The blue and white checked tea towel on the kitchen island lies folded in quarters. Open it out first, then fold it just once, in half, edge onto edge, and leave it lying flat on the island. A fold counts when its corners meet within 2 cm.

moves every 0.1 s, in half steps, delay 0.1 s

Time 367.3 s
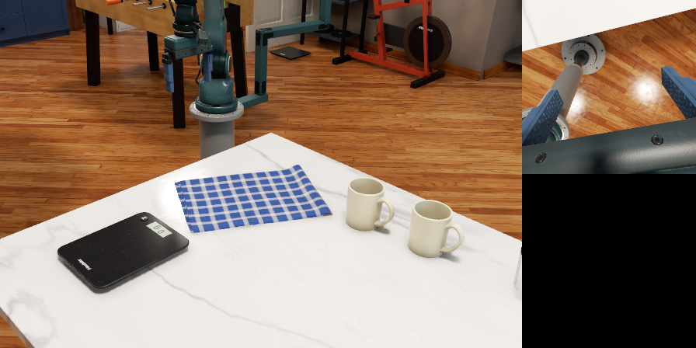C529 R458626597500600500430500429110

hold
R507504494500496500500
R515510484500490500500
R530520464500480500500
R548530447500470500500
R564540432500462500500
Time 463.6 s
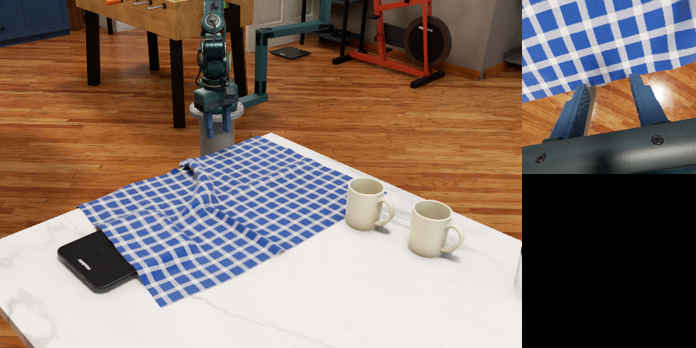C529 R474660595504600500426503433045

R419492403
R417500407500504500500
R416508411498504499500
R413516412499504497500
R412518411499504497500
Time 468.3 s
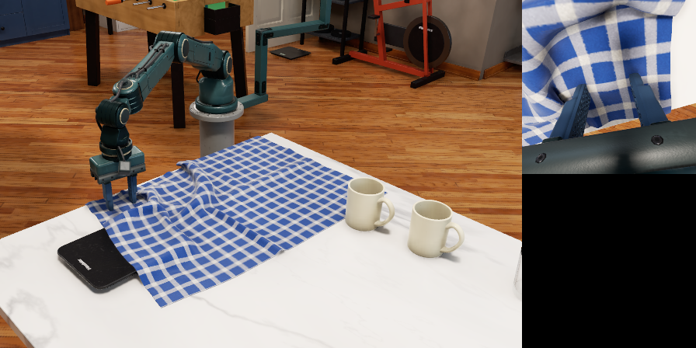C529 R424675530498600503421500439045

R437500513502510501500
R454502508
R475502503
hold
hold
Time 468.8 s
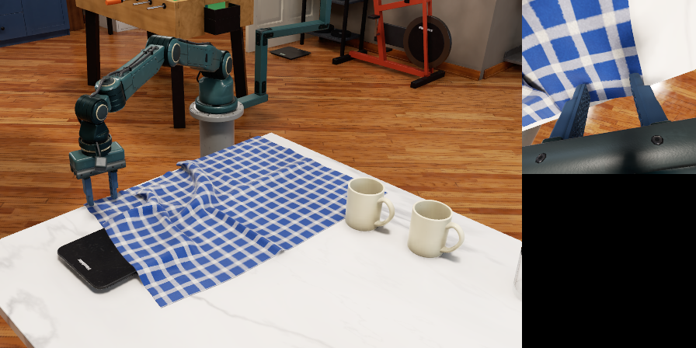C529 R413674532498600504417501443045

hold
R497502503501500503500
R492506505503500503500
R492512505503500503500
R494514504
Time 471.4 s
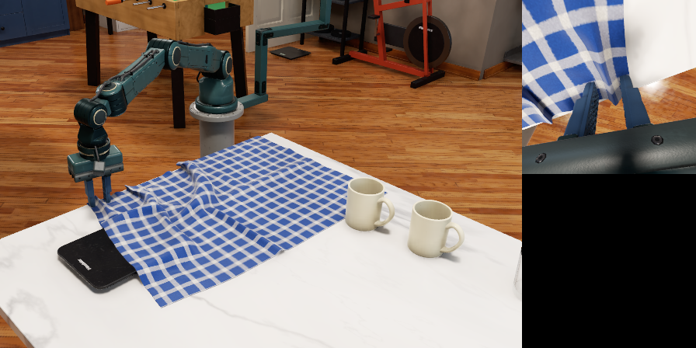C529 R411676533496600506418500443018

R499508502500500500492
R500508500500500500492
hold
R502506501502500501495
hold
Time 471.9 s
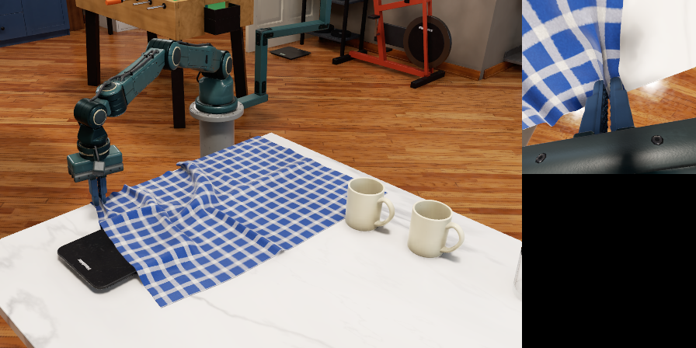C529 R411676533495600505418499443002

hold
hold
hold
R493496495496496511500
R485490490493492523500
R475488482491490531500
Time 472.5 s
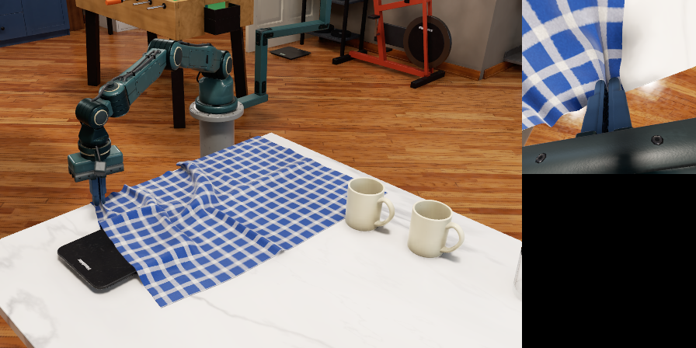C529 R410676532491600504418495442002

R471490481491488529500
R465494478490488526500
R468496477491488524500
R470498478492488521500
R475500480494490515500
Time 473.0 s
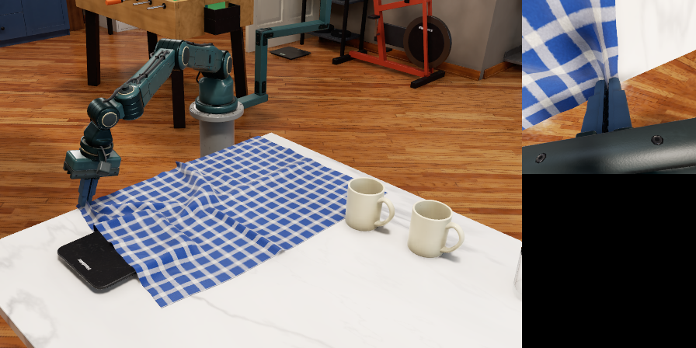C529 R403674527470595495428474436002

R483500487495494509500
hold
hold
hold
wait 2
R513492505502500494500
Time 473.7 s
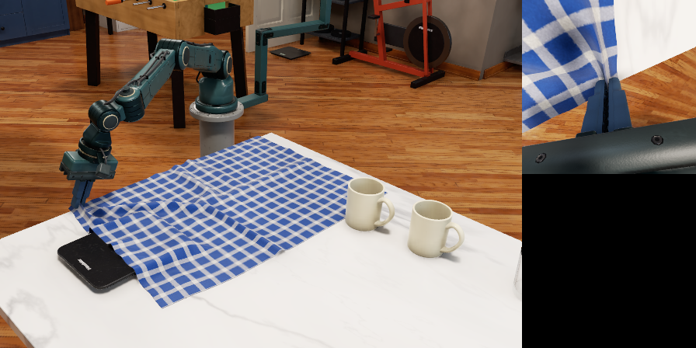C529 R401674525465593491432468434002

R528482511505500487500
R552464520507500477500
R569452526508498467500
R577442529507498464500
R577440529507498464500
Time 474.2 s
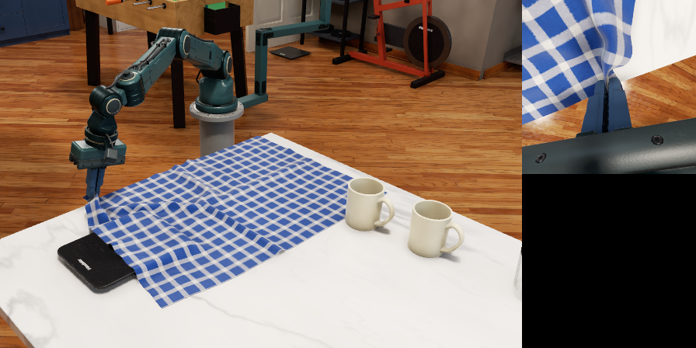C529 R411667529481598495428483433002

R574430530502498473500
R568418530497496484500
R560402529489496496500
R552396526483498504500
R548392526479498509500
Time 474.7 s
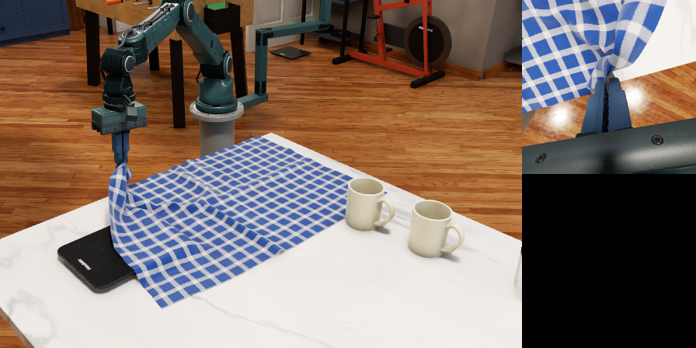C529 R427648536495600492428491431002

R544394525480498514500
R544392525480498514500
R544392525480498514500
R544392525480498514500
R544394525480498514500
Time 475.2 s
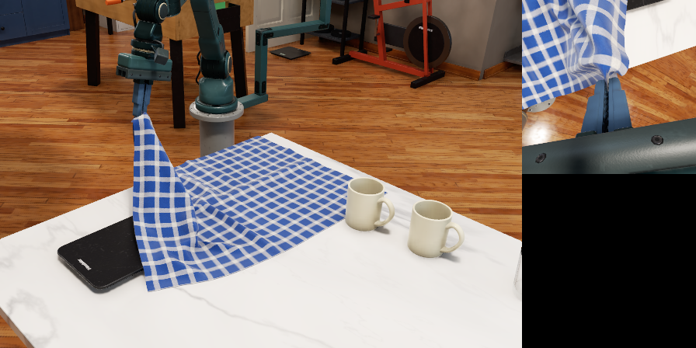C529 R438622542485596475431472434002

R547404533482498514500
R550418542482500514500
R553446558486500514500
R557470577490502515500
R560492591494502515500
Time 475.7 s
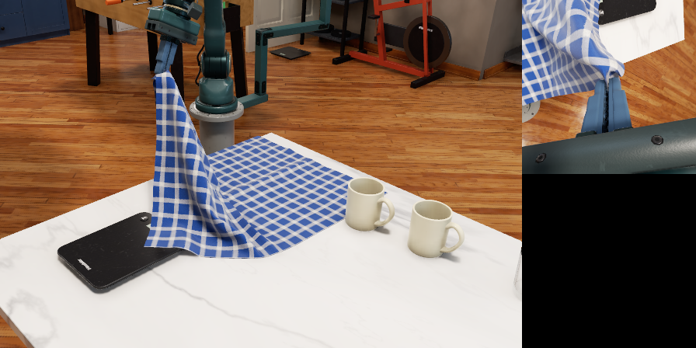C529 R449603552474589462436454439002

R561502598496502516500
R563508600496502516500
R563510600496502516500
R560522595497502514500
R556538585498502512500
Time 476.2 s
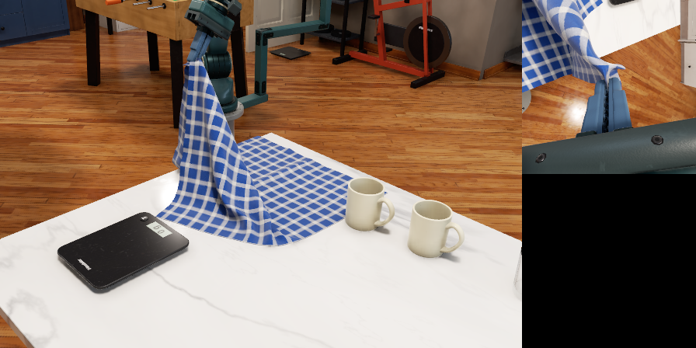C529 R464604576462583458441444442002

R552560571496502509500
R550578561495502509500
R547592556493500508500
R545596556493500506500
R546596554493500506500
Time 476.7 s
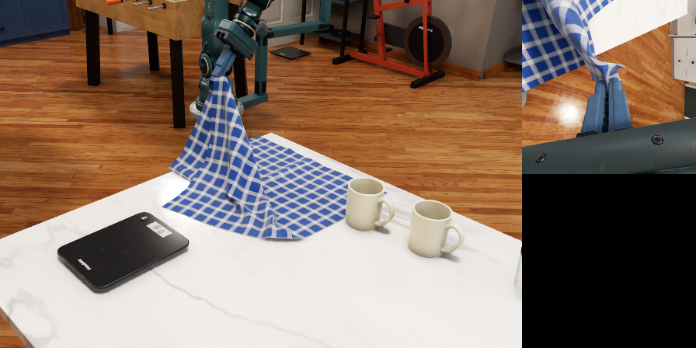C529 R476621592455577455446436445002

R546596554493500506500
R544592553493500506500
R541586550496500505500
R535570539497500503500
R524548528497500503500
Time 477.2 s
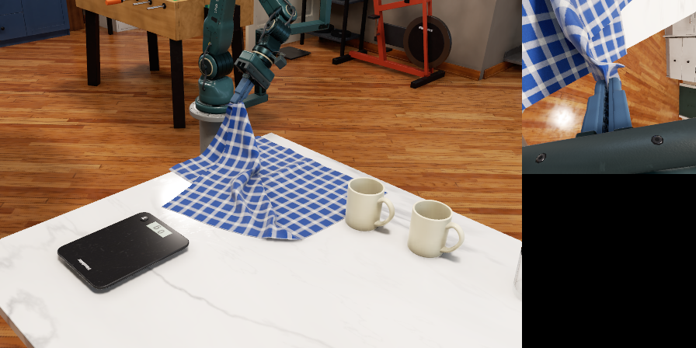C529 R487643604451572451449431449002

R511526515
hold
R502504501
hold
hold
hold
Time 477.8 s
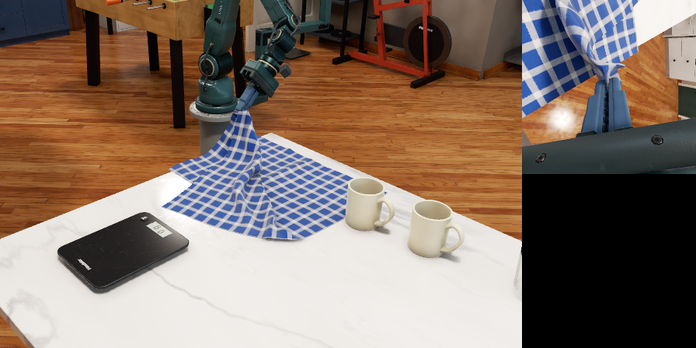C529 R489648607450571450450430450002

R500500500
R502510507497500503500
R507524515493500506500
R511544528490500509500
R514556535489500513500
R517566541489500513500
